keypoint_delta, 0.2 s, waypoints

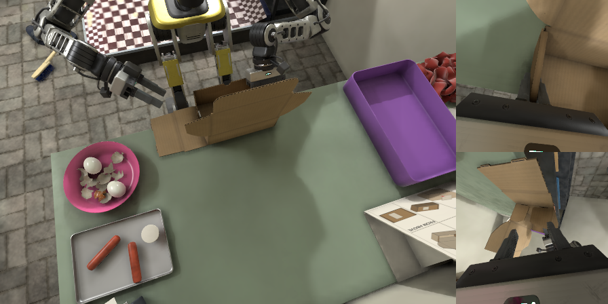R -172 601 392, 83 50 -24, -4 49 87, 60. L 157 669 419, 18 81 -56, -95 0 -31, 9. Base. Camera 1498, 4 94 35, 100 -4 0

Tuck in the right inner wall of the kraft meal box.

R473528530506463490502498463 L499503500509500503492500497 B500500500
